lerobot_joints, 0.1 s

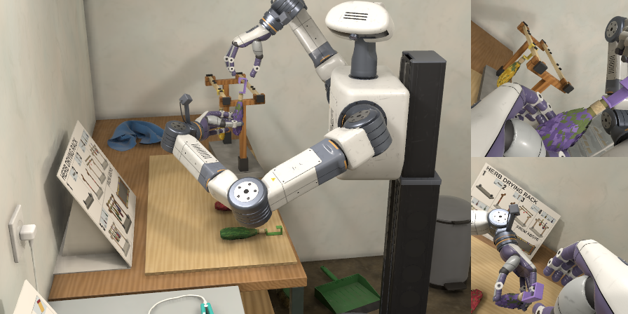R joints 144 37 -88 122 101 -85 83, 384 -55 400, 13 7 -99, 99 11 13, 40, tips 15 20 124, 21 75 126, 4 74 125, -13 75 122, -28 77 109. L joints 64 24 -58 86 144 -76 15, 409 -43 257, -95 -29 -10, -29 96 0, 42, tips 17 -14 125, 21 -71 125, 4 -71 124, -13 -89 122, -28 -91 109. Torso joints 607. Base. Camera 336 1701 827, 4 -93 -37, -100 -4 -2
{"right_j1.pos": 143.6, "right_j2.pos": 36.6, "right_j3.pos": -88.2, "right_j4.pos": 122.2, "right_j5.pos": 100.7, "right_j6.pos": -85.3, "right_j7.pos": 83.5, "right_grip.pos": 41, "right_thumb_x.pos": 15.2, "right_thumb_y.pos": 19.8, "right_thumb_z.pos": 124.2, "right_index_x.pos": 21.0, "right_index_y.pos": 74.6, "right_index_z.pos": 125.7, "right_middle_x.pos": 3.6, "right_middle_y.pos": 74.2, "right_middle_z.pos": 125.5, "right_ring_x.pos": -12.9, "right_ring_y.pos": 75.2, "right_ring_z.pos": 122.0, "right_little_x.pos": -27.7, "right_little_y.pos": 77.0, "right_little_z.pos": 109.5, "left_j1.pos": 63.9, "left_j2.pos": 23.6, "left_j3.pos": -58.5, "left_j4.pos": 86.1, "left_j5.pos": 144.5, "left_j6.pos": -76.3, "left_j7.pos": 15.0, "left_grip.pos": 44, "left_thumb_x.pos": 17.3, "left_thumb_y.pos": -13.6, "left_thumb_z.pos": 125.5, "left_index_x.pos": 21.0, "left_index_y.pos": -70.5, "left_index_z.pos": 124.9, "left_middle_x.pos": 3.5, "left_middle_y.pos": -71.1, "left_middle_z.pos": 124.1, "left_ring_x.pos": -12.5, "left_ring_y.pos": -88.9, "left_ring_z.pos": 122.1, "left_little_x.pos": -27.6, "left_little_y.pos": -91.0, "left_little_z.pos": 108.6, "t1.pos": 607.4, "forward.pos": 0.0, "left.pos": 0.0, "turn_left.pos": 0.0}

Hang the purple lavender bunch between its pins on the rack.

{"right_j1.pos": 142.4, "right_j2.pos": 36.8, "right_j3.pos": -88.8, "right_j4.pos": 124.3, "right_j5.pos": 98.9, "right_j6.pos": -84.0, "right_j7.pos": 85.0, "right_grip.pos": 42, "right_thumb_x.pos": 14.6, "right_thumb_y.pos": 20.4, "right_thumb_z.pos": 124.2, "right_index_x.pos": 21.0, "right_index_y.pos": 75.2, "right_index_z.pos": 125.6, "right_middle_x.pos": 3.5, "right_middle_y.pos": 74.1, "right_middle_z.pos": 125.5, "right_ring_x.pos": -12.9, "right_ring_y.pos": 75.0, "right_ring_z.pos": 122.0, "right_little_x.pos": -27.7, "right_little_y.pos": 76.8, "right_little_z.pos": 109.5, "left_j1.pos": 64.0, "left_j2.pos": 23.6, "left_j3.pos": -58.5, "left_j4.pos": 86.2, "left_j5.pos": 144.5, "left_j6.pos": -76.3, "left_j7.pos": 15.0, "left_grip.pos": 28, "left_thumb_x.pos": 17.0, "left_thumb_y.pos": -23.1, "left_thumb_z.pos": 124.6, "left_index_x.pos": 21.0, "left_index_y.pos": -67.0, "left_index_z.pos": 124.2, "left_middle_x.pos": 3.8, "left_middle_y.pos": -66.1, "left_middle_z.pos": 122.5, "left_ring_x.pos": -12.6, "left_ring_y.pos": -88.8, "left_ring_z.pos": 122.1, "left_little_x.pos": -27.5, "left_little_y.pos": -90.7, "left_little_z.pos": 108.2, "t1.pos": 607.5, "forward.pos": 0.0, "left.pos": 0.1, "turn_left.pos": 0.0}
